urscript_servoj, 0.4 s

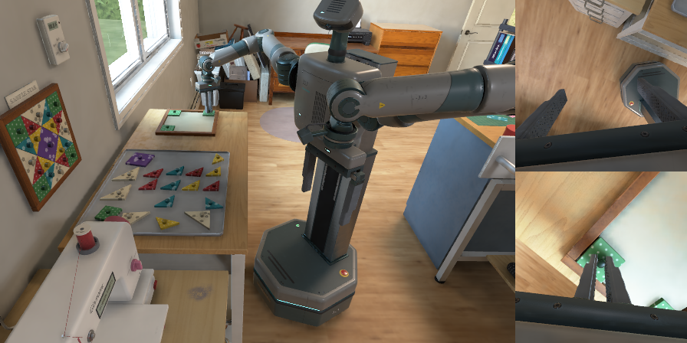R joints 76 113 -94 108 -91 72 -101, 258 -707 882, 0 0 -100, 99 12 0, 14. L joints -14 119 20 120 117 -80 36, 440 434 1119, 0 0 -100, 0 -100 0, 128. Torso joints 700. Base. Camera 897 840 1594, -45 -70 -56, -86 51 5
servoj([1.3253, 1.9636, -1.6438, 1.8884, -1.5799, 1.2539, -1.7689]) # right
rq_move(226) # right
servoj([-0.2377, 2.0784, 0.3561, 2.0907, 2.0427, -1.4003, 0.6315]) # left
rq_move(0) # left
set_torso([0.700])
set_base([0.000, 0.000, 0.0000])

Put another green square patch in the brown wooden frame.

servoj([1.3198, 1.9666, -1.6628, 1.8865, -1.5833, 1.2319, -1.7742]) # right
rq_move(199) # right
set_base([0.000, 0.000, -0.0001])
